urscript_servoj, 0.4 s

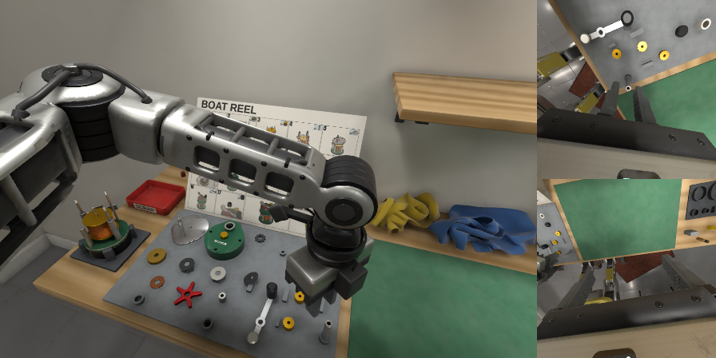R joints 132 64 -98 100 -66 115 -140, 370 -330 362, 0 0 -100, 0 -100 0, 110. L joints 97 13 -103 106 93 -77 140, 352 -9 103, 0 0 -100, 74 -67 0, 24. Torso joints 419. Base. Head 13 36. Camera 125 20 482, 79 18 -58, 23 -97 0
servoj([2.2966, 1.1243, -1.7158, 1.7537, -1.1505, 2.0090, -2.4403]) # right
rq_move(0) # right
servoj([1.6897, 0.2336, -1.8052, 1.8569, 1.6302, -1.3409, 2.4395]) # left
rq_move(200) # left
set_torso([0.419])
set_base([0.000, 0.000, 0.0000])
set_head([0.2287, 0.6212])

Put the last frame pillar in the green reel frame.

servoj([1.6374, 0.1849, -1.8365, 1.8157, 1.5795, -1.3097, 2.4431]) # left
set_base([0.000, 0.000, 0.0001])
